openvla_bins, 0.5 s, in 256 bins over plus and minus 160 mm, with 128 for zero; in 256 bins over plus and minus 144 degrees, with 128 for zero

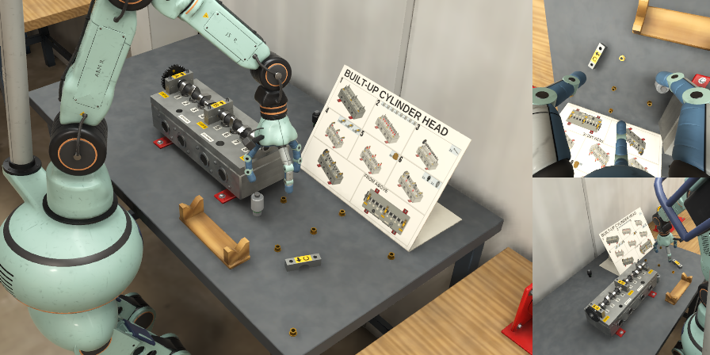R 29 -1 1593, 8 90 42, -33 -38 86, 108, tips 0 -62 146, 54 31 146, -54 31 147. Base. Camera 1988, 1 -78 -62

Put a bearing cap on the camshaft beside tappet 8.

166 219 97 128 132 131 194 128 128 128 128 128 128 128 128 128 128 128 128
